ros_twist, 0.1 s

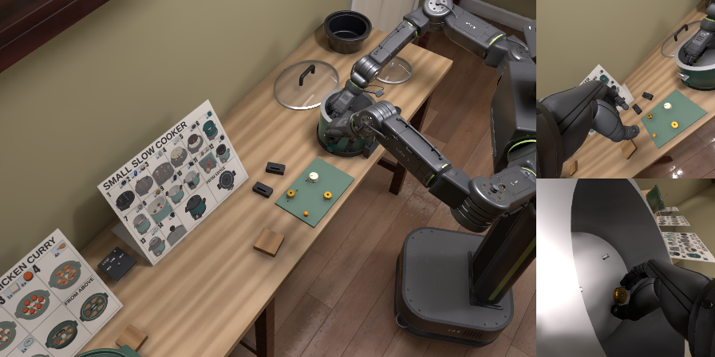R 584 -135 66, 24 -13 -96, 46 89 0, 36, tips 13 15 104, 19 64 106, 6 63 105, -8 34 55, -18 34 49. L 563 199 320, -1 -1 -100, -87 49 0, 20, tips 13 -17 104, 13 -62 105, 6 -37 62, -9 -34 55, -19 -34 49. Base. Camera 568 1144 1399, 12 -59 -80, -98 -19 0

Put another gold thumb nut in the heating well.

right_twist: {linear: {x: -0.005, y: 0.008, z: 0.091}, angular: {x: 0.00, y: 0.00, z: 0.00}}
right_gripper: {position: 0.037}
right_thumb: {thumb_x: 0.000, thumb_y: 0.000, thumb_z: 0.000}
right_index: {index_x: 0.000, index_y: 0.000, index_z: 0.000}
right_middle: {middle_x: 0.000, middle_y: 0.000, middle_z: 0.000}
right_ring: {ring_x: 0.000, ring_y: 0.000, ring_z: 0.000}
right_little: {little_x: 0.000, little_y: 0.000, little_z: 0.000}
left_twist: {linear: {x: 0.000, y: 0.000, z: 0.000}, angular: {x: 0.00, y: 0.00, z: 0.00}}
left_gripper: {position: 0.020}
left_thumb: {thumb_x: 0.000, thumb_y: 0.000, thumb_z: 0.000}
left_index: {index_x: 0.000, index_y: 0.000, index_z: 0.000}
left_middle: {middle_x: 0.000, middle_y: 0.000, middle_z: 0.000}
left_ring: {ring_x: 0.000, ring_y: 0.000, ring_z: 0.000}
left_little: {little_x: 0.000, little_y: 0.000, little_z: 0.000}
cmd_vel: {linear: {x: 0.000, y: 0.000}, angular: {z: 0.00}}
